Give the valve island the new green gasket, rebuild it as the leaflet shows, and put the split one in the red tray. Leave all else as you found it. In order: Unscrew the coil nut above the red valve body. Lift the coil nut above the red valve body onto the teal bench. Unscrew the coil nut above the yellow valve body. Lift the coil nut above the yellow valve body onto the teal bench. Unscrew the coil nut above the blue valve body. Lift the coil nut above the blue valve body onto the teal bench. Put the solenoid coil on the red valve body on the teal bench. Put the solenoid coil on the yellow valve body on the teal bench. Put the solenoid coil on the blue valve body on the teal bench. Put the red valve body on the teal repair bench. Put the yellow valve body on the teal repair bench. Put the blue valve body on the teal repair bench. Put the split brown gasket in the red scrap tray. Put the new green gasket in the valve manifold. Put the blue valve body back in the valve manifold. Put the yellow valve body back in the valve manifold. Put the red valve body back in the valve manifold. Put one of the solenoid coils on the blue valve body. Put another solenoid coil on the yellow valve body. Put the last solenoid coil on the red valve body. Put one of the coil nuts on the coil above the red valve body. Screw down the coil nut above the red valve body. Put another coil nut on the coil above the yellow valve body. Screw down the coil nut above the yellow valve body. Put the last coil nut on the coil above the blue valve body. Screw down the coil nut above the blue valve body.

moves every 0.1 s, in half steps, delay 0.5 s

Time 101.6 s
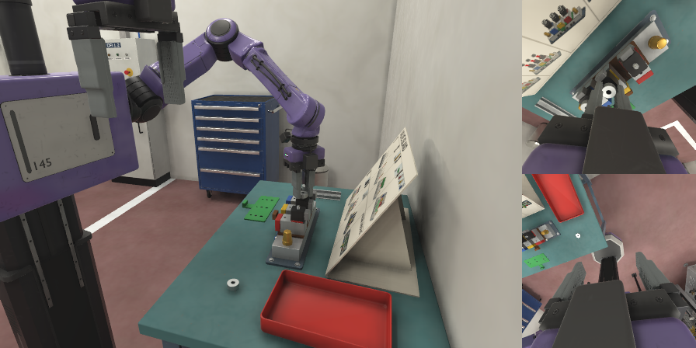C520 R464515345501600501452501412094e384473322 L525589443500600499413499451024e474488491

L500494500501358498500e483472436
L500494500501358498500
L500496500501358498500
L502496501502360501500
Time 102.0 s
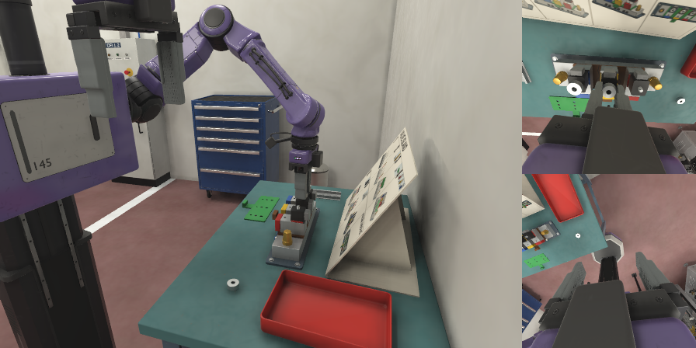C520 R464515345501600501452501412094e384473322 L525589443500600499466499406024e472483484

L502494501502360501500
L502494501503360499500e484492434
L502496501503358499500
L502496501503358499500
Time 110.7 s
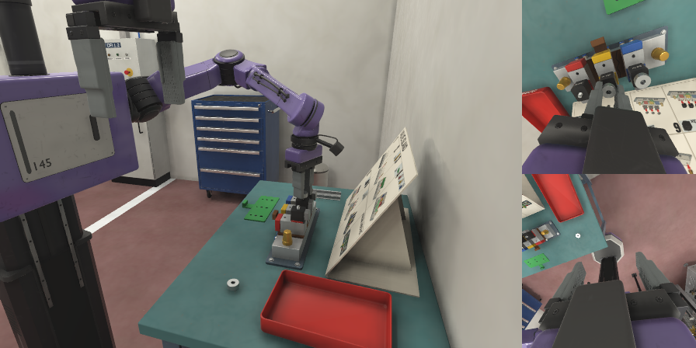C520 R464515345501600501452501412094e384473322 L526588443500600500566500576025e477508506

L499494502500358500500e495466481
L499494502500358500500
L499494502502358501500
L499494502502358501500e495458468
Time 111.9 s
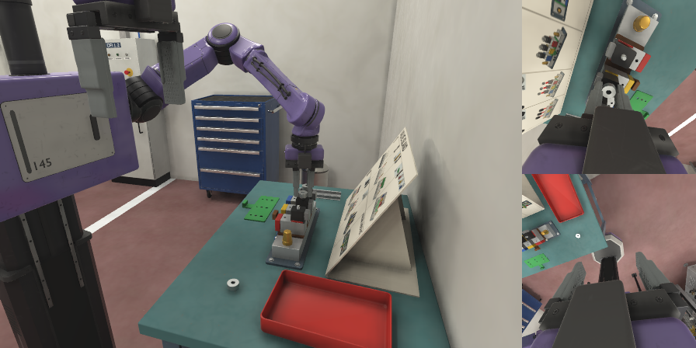C520 R464515345501600501452501412094e384473322 L526588443500600499400500500025e475492496

L499496502502358501500e486466435
L500496500502358501500
L500496500500358500500
L500496500501358498500
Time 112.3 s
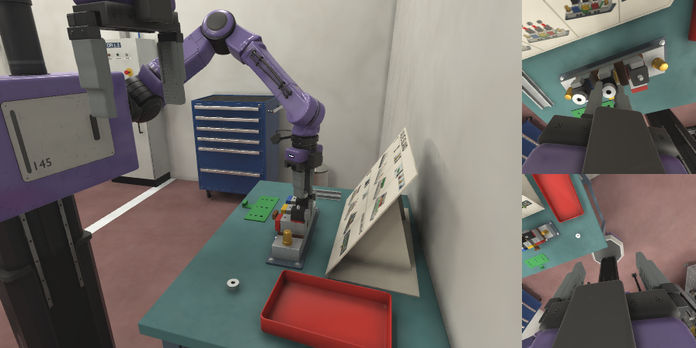C520 R464515345501600501452501412094e384473322 L525588443500600499432499427025e473485488

L500496500503358499500e482482435
L498496499502360501500
L498496499500360500500
L498496499500360500500
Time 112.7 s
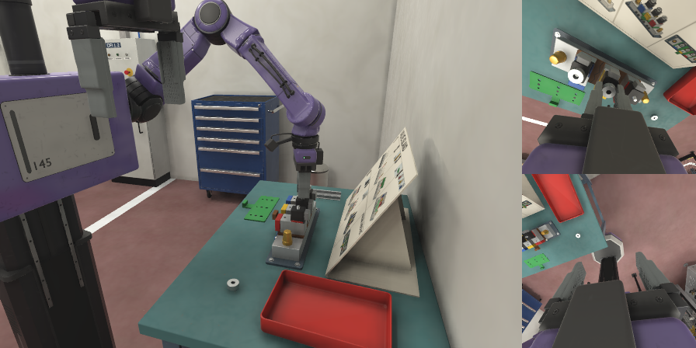C520 R464514345501600501452501412094e384473322 L526588443500600499507499400025e471479477

L499496502502358501500
L499498502502358501500
L499498502502358501500
L500500500501360498500
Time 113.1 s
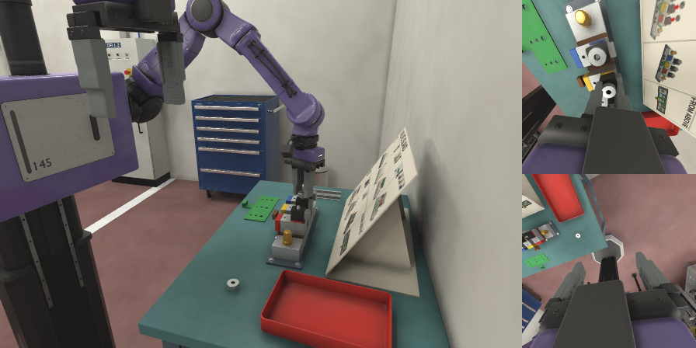C520 R464515345501600501452501412094e384473322 L526588443500600500583500444025e468476464

L500500500501360498500e486508447
L500500500501366498500
L500500500500404500500
L500500500500448500500
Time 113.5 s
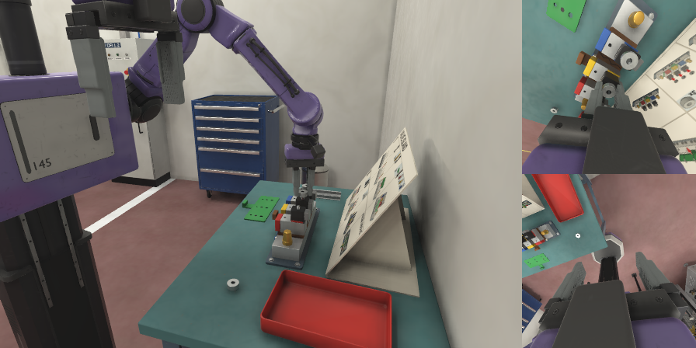C520 R464514345501600501452501412094e384473322 L526587443500600500599500513025e465476455

hold
hold
hold
L500500500500500500500
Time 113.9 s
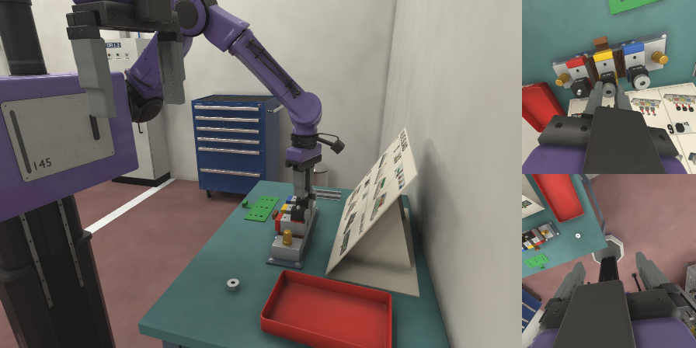C520 R464514345501600501452501412094e384473322 L526587443500600500561500579025e463477446

hold
L500496500
L500490500
L499488502
hold
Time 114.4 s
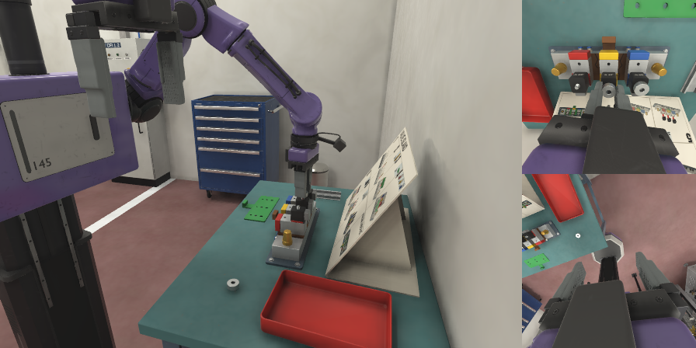C520 R464515345501600501452501412094e384473322 L526588443500600500549500587025e462478444

hold
L500498500
hold
hold
L500488500
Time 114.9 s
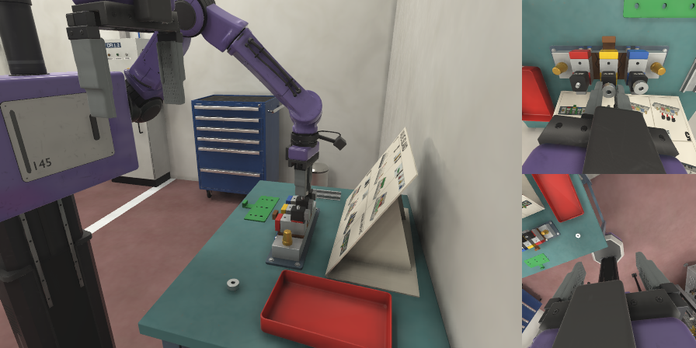C520 R464515345501600501452501412094e384473322 L526586443500600500549500587025e462477444

L498476499500502500500
L491462492500518500500
L479458484500538500500
L461466467500562500500
L447480452500580500500
L438494442500590500500
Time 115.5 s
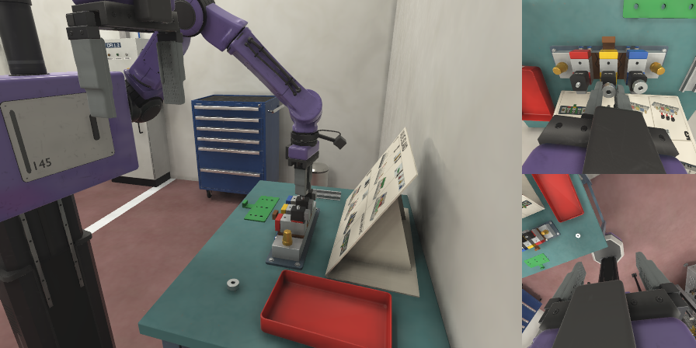C520 R464515345501600501452501412094e384473322 L526586443500600500549500587025e462477444

L435502440499594502500
L435508440499596502500
L435508440499596502500
L436508439500594500500
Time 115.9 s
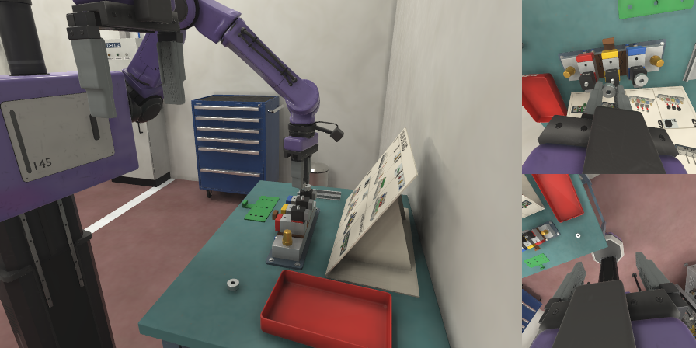C520 R464515345501600501452501412094e384473322 L524580441500600500563499577025e457473445

L434508438500594500500
L431510439500594500500
L431510439499596502500e493492512
L431510439499596502500
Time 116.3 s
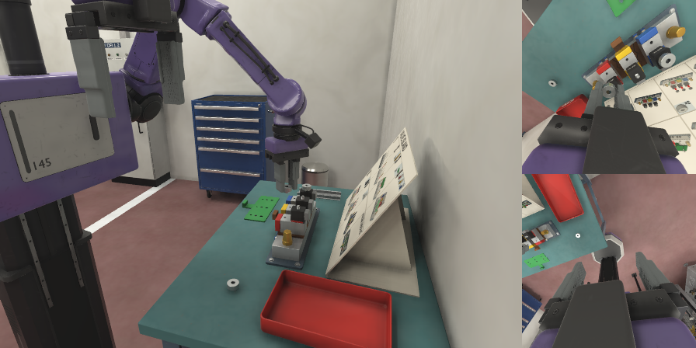C520 R464515345501600501452501412094e384473322 L513579431500600500594499534025e452468446

L431510439499596502500
L433510439500594500500
L433510439500594500500e503502502
L435510440500594500500
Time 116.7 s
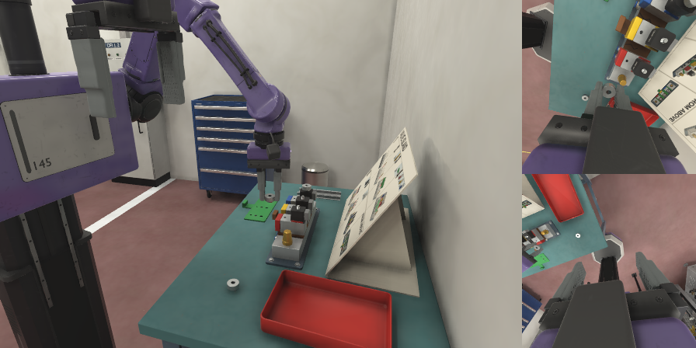C520 R464515345501600501452501412094e384473322 L502581421501600500598499480025e448466447

L435514440499594502500
L437524444499594502500
L440534448499596502500
L448548455500596500500
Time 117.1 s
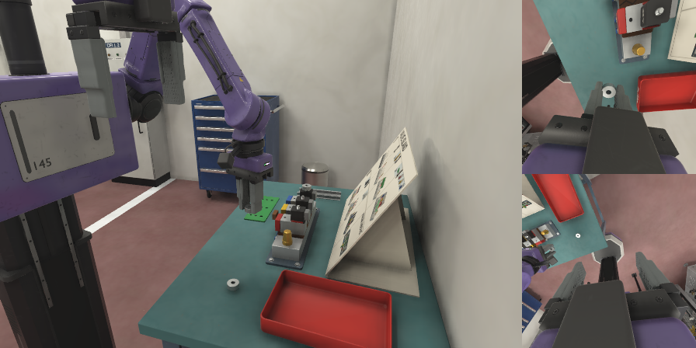C520 R464515345501600501452501412094e384473322 L489583410501600500568500427025e447465447

L455560461500590500500
L466572471500566500500
L476580482500540500500e530546455
L486580488
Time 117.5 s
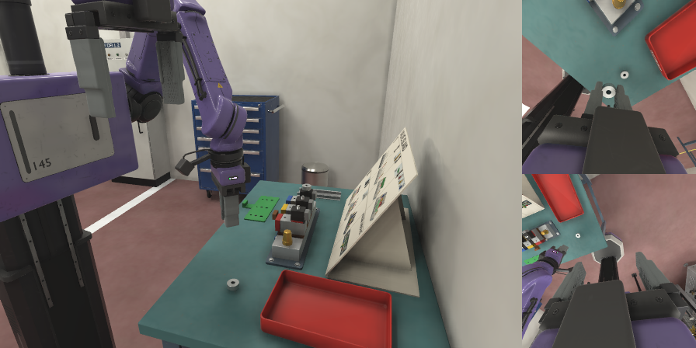C520 R464514345501600501452501412094e384473322 L479585401500600500526500404025e449467447

L494574494497506501500
L499566497
L500558500
L500548500
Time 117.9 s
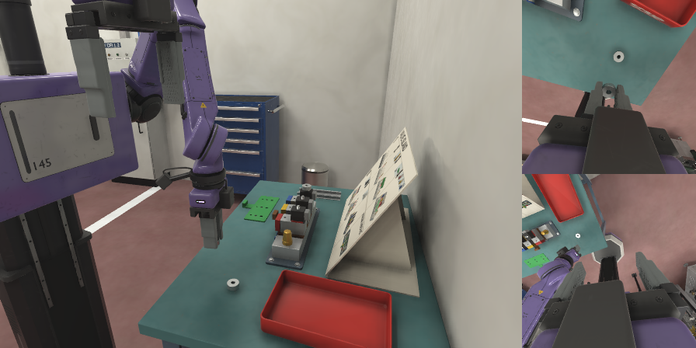C520 R464514345501600501452501412094e384473322 L471596394500600500473500404025e454474439

L498540499
L500530500
L499522502
L499512502
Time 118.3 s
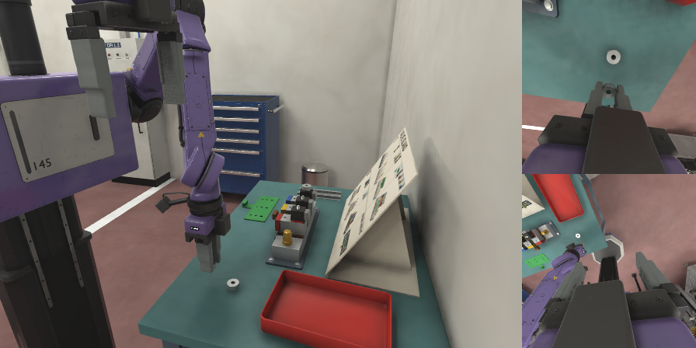C520 R464515345501600501452501412094e384473322 L469607393500600500468500405025e457480434

hold
L500502500
hold
hold
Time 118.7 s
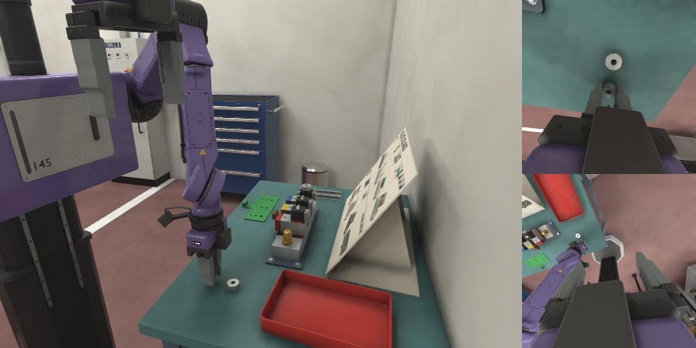C520 R464515345501600501452501412094e384473322 L469614393500600499468499405025e458485429

L500500500500500500515
L500500500500500500513
hold
hold
hold
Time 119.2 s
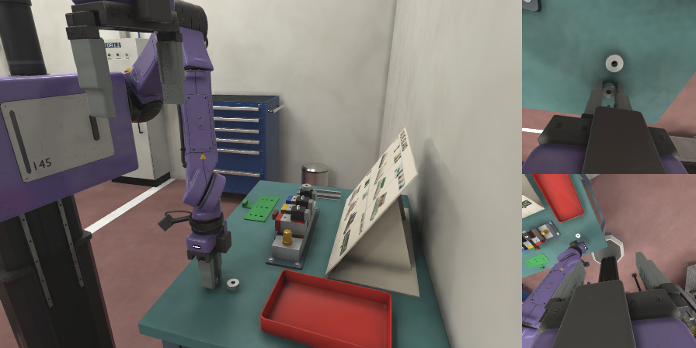C520 R464514345501600501452501412094e384473322 L469616393500600499468499405025e459486428

hold
L500488500
L498476499
L500458500500504500500
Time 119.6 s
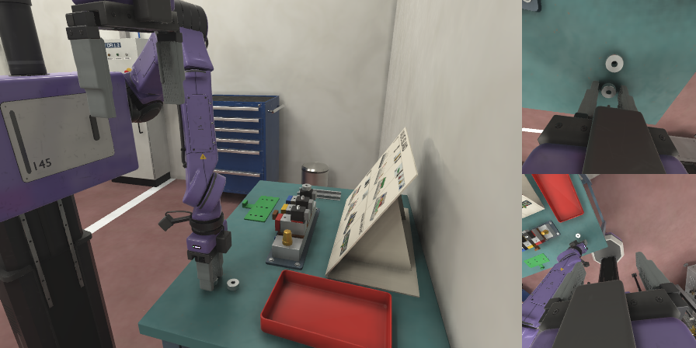C520 R464515345501600501452501412094e384473322 L469616393500600499468499405038e459486428

L499444502500512500500
L503426502500540500500
L503414502500568500500
L509404508500590500500
L515402515500600500500e528468605
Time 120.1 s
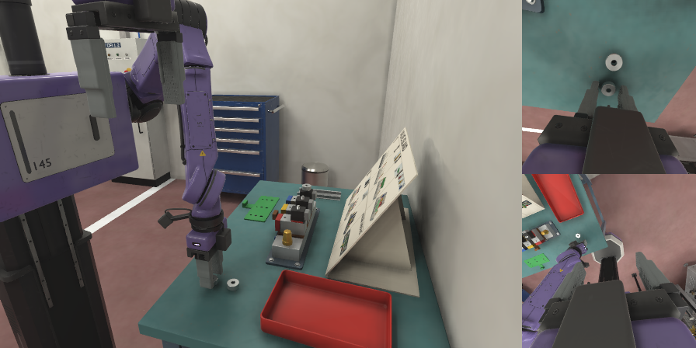C520 R464515345501600501452501412094e384473322 L469614393500600499468499405038e458485429

L525404525500604500500
L534412537501606498500
L548428550503606499500e542510625
L558444560503606499500
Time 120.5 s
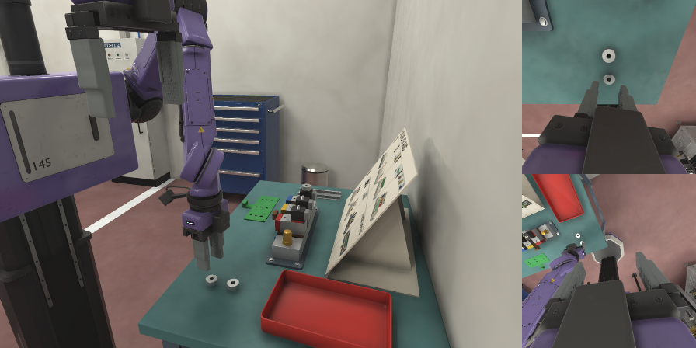C520 R464515345501600501452501412094e384473322 L470602393500600499446499416038e458478437

L568464568502606501500
L571478574500606500500
L572488577500606500500
L571492579501606498500e528560605
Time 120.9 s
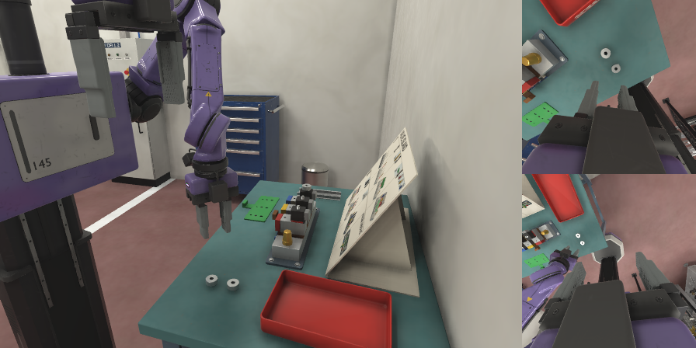C520 R464515345501600501452501412094e384473322 L474586398500600499408500461038e463473455

L571496579503606499500
L571498579503606499500
L571500579503606499500
L571500579501606498500e501568581
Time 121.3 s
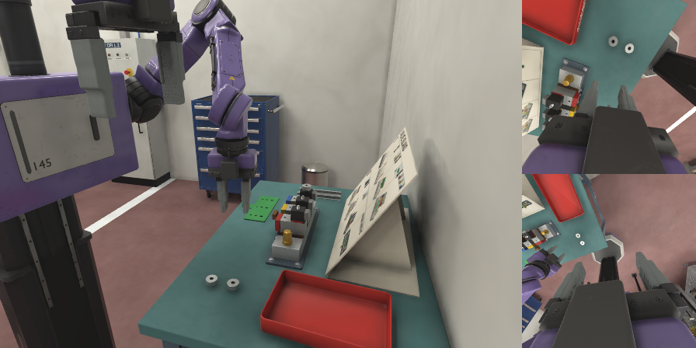C520 R464515345501600501452501412094e384473322 L485579409499600499402500521038e470478476

L571498581501606498500
L572496584500606500500
L572496584502606501500
L571496581502606501500
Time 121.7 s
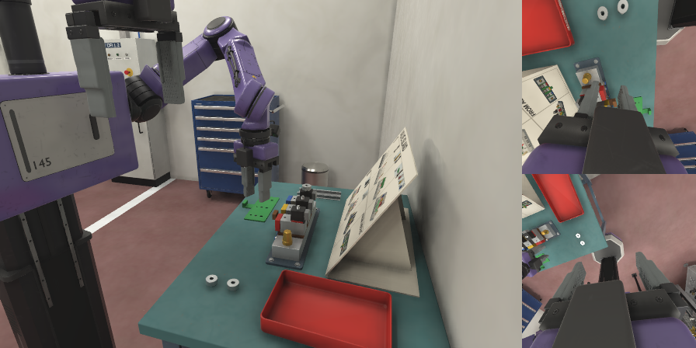C520 R464514345501600501452501412094e384473322 L498578423499600500438500578038e474491496

L570498576501604498500
L568500575501602498500
L566500571501598498500e493542528
L559506570501590498500
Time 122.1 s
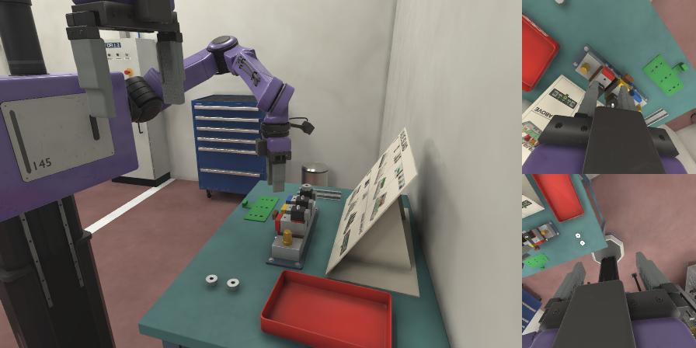C520 R464515345501600501452501412094e384473322 L509578434500600500486500599038e474499506

L552516559500568500500
L541528546500544500500
L527538529
L515544515501510498500
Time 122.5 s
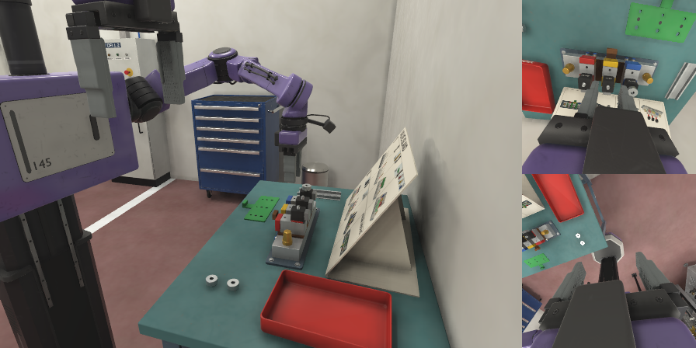C520 R464515345501600501452501412094e384473322 L521577447500600500544500590038e472507513

L506544506
L502538501
L500530500
L500522500
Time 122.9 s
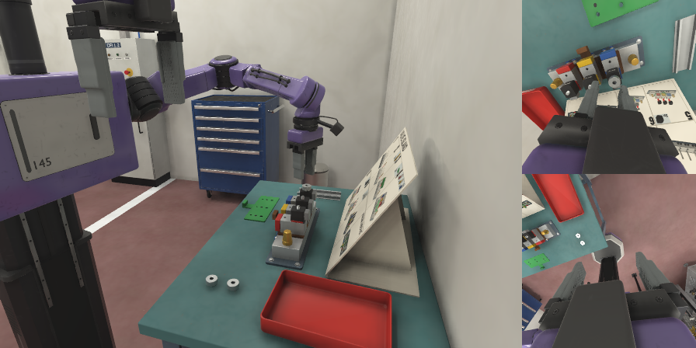C520 R464514345501600501452501412094e384473322 L530581456500600500575500566038e472512516

hold
hold
L498502499
hold
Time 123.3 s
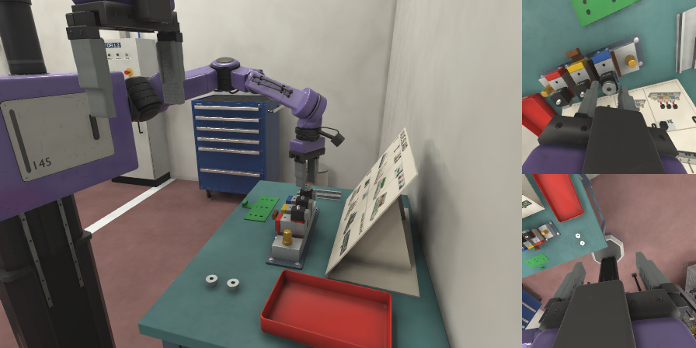C520 R464515345501600501452501412094e384473322 L531587457500600500576500565038e472514515

hold
L500500500
L500500500500500500493
hold
L500500500500500500493
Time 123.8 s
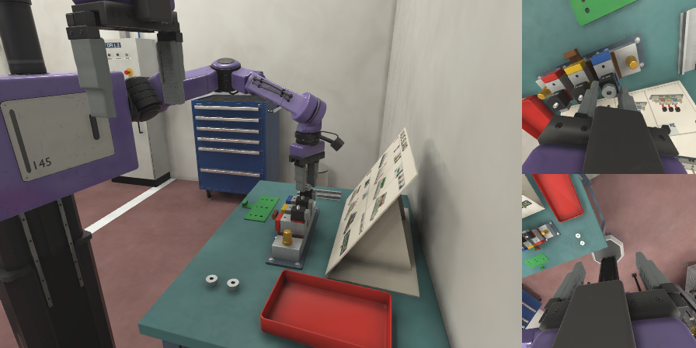C520 R464514345501600501452501412094e384473322 L530589457500600500576500565038e473514515

hold
L498498499500500500493
hold
hold
hold
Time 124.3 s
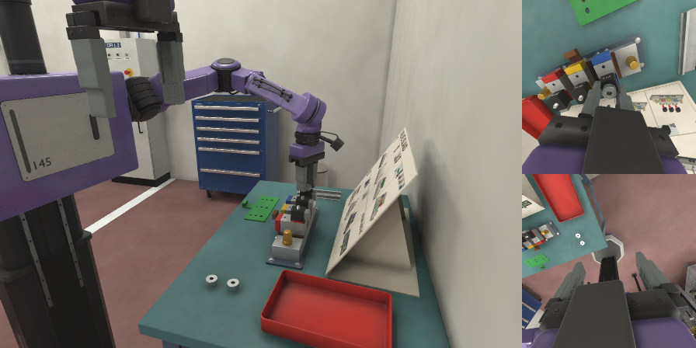C520 R464515345501600501452501412094e384473322 L531589457500600500576499565026e473514515

L498498499500484500500
L498496499500464500500
L498496499500426500500
L498496499500394500500
L500496500500370500500e501486494
L500496500500360500500
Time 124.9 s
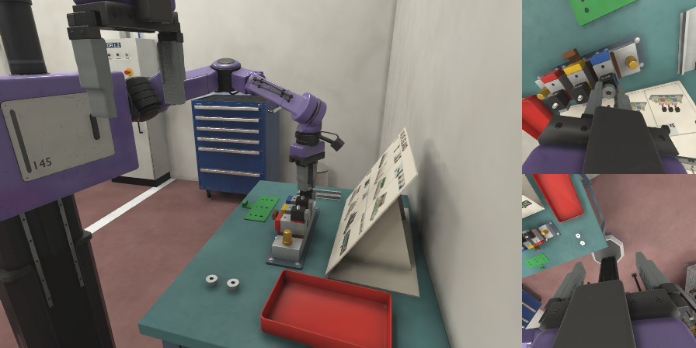C520 R464515345501600501452501412094e384473322 L531589457500600500576500565025e473514515

L500496500500358500500
L500496500500358500500
L500496500500358500500e500480491
L500496500500358500500
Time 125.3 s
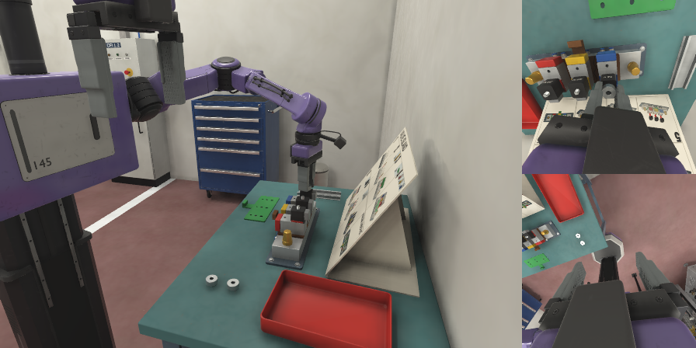C520 R464515345501600501452501412094e384473322 L531589457500600500541500591025e473512514

L502496501500358500500
L502496501500358500500
L501496503500358500500e499472486
L501496503500358500500
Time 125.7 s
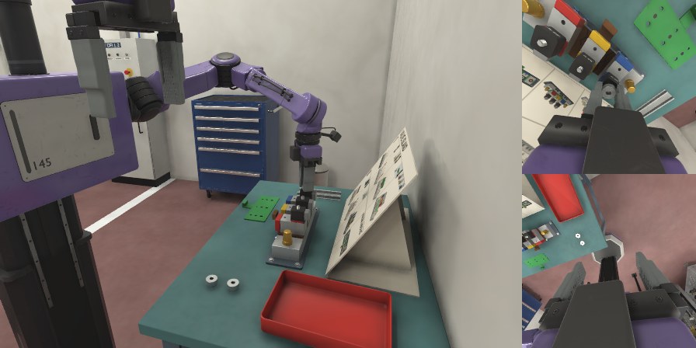C520 R464515345501600501452501412094e384473322 L531589458500600500472499596025e473510513

L501496503500358500500
L499496502500356500500e499462477
L499496502500356500500
L499496502502358501500e500460468
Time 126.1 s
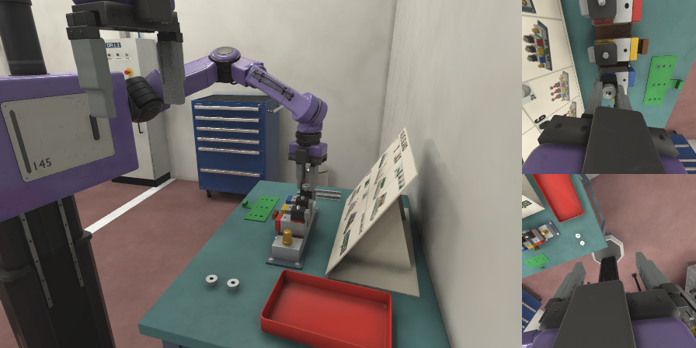C520 R464515345501600501452501412094e384473322 L530589457499600500411500546025e473506511

L499496502502358501500
L497498501502358501500
L497498501500358500500e497454452
L497498501500358500500
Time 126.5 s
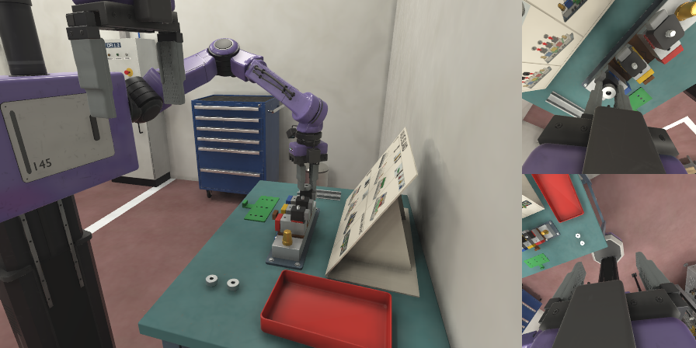C520 R464515345501600501452501412094e384473322 L530589457500600499406499466025e473500508

L497498501500358500500e497460448
L497498501500358500500
L497498501500358500500e497464441
L497498501500358500500
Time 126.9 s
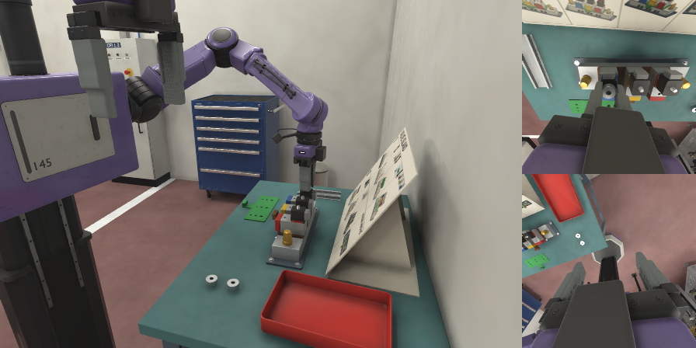C520 R464515345501600501452501412094e384473322 L530589457500600499470499405025e473491500

L497498501502358501500e495470435
L497498501502358501500
L498498499502358501500
L498498499500358500500e494480430
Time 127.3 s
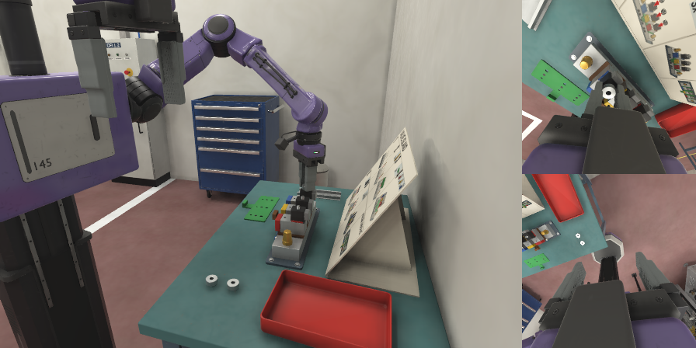C520 R464515345501600501452501412094e384473322 L531589457501600500540499408025e472486493

L498498499500358500500
L500498500500358500500
L498498499502358501500e491494406
L500498500502366501500e488502386
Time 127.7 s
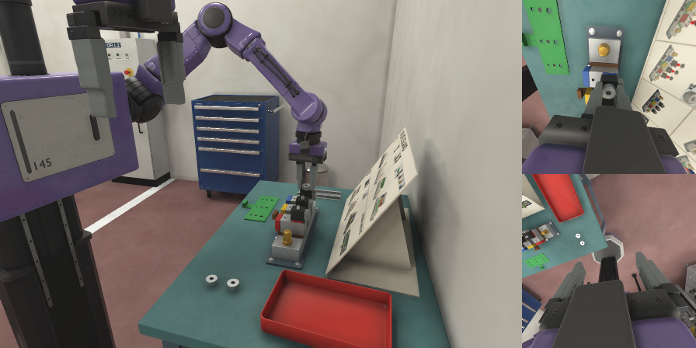C520 R464515345501600501452501412094e384473322 L531589457501600500594499467025e471481483

L500498500502404501500
hold
L502498501501480498500
hold
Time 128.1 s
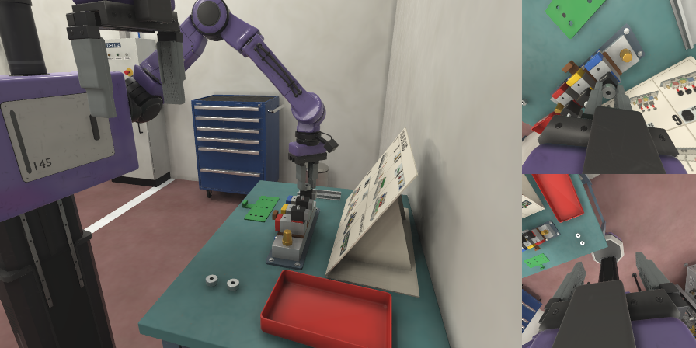C520 R464514345501600501452501412094e384473322 L531589457500600500589500546025e470478471

hold
hold
L500498500e498500487
L500500500500502500514
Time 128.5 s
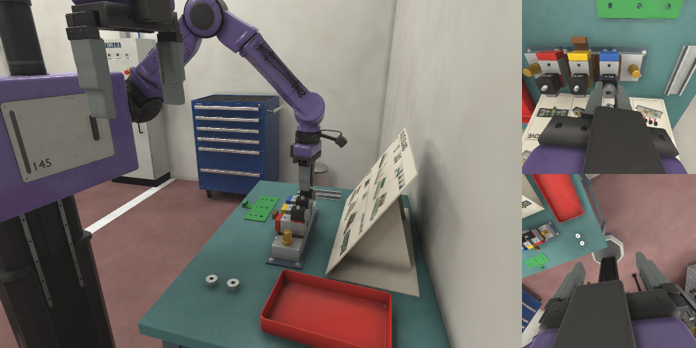C520 R464515345501600501452501412094e384473322 L531589457499600500546500589025e468478457

L500500500500502500509
hold
hold
L500500500501506498500
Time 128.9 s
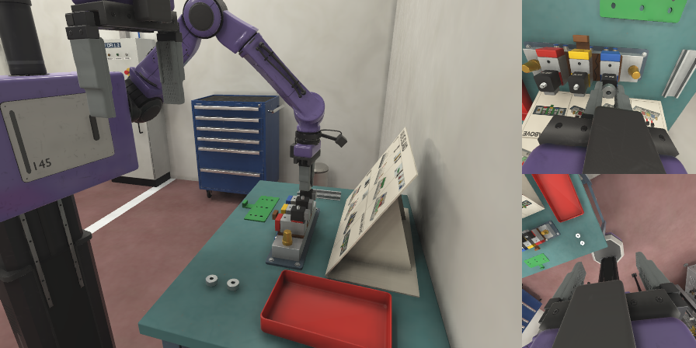C520 R464515345501600501452501412094e384473322 L531589457500600500544500590025e468478456

L500498500501544498500
L500498500500586500500
L500498500500618500500
L500500500500630500500
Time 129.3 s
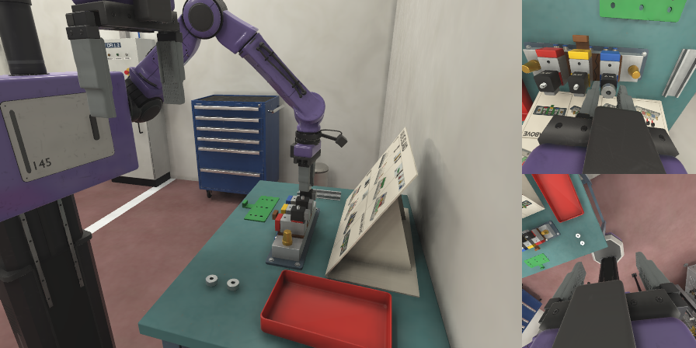C520 R464515345501600501452501412094e384473322 L531589457500600500544500590034e468478455

L500500500500634500500
L500500500500636500500
L500500500500636500500
L500500500500636500500e507508566
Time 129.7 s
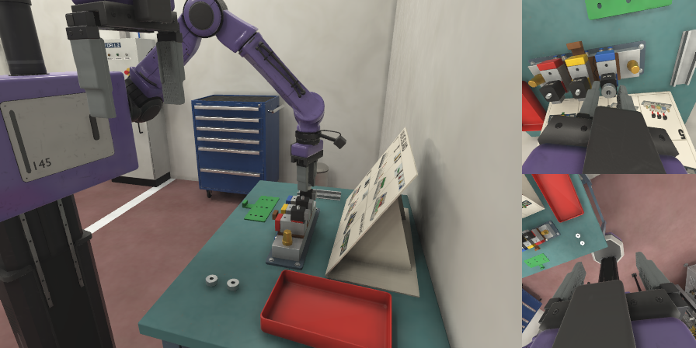C520 R464515345501600501452501412094e384473322 L531589457500600500568500573034e468478457

L500500500500636500500
L500500500500636500500
L500500500500636500500e506520567
L501500498500636500500
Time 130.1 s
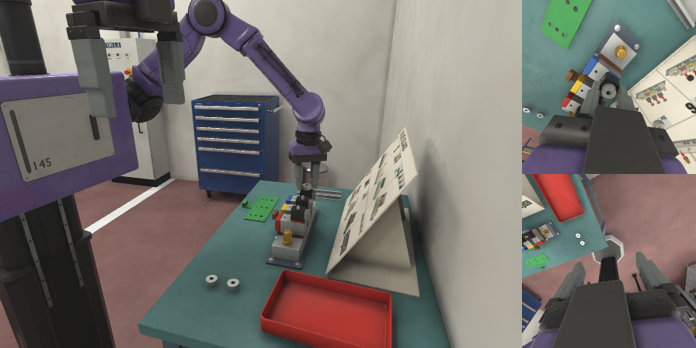C520 R464515345501600501452501412094e384473322 L531589457500600500600500505034e469477466

L500500500500636500500
L500498500500636500500
L500500500500636500500e505532565
L500500500500636500500
